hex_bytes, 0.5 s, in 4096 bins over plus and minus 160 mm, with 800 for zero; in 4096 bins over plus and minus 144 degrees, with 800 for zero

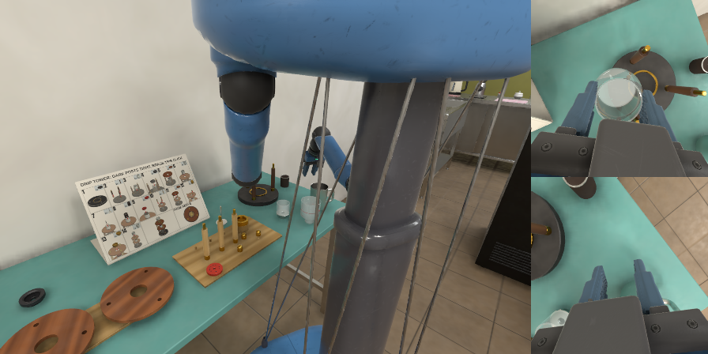R 216 515 1208, -11 93 35, 96 0 30, 37. L -107 416 1194, -11 89 44, 97 1 22, 55. Base. Camera 662, 0 41 91, 100 -1 0

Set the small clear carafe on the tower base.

7F081F80B8068067F69B7747B9DBEC7D97BD85284F800800800
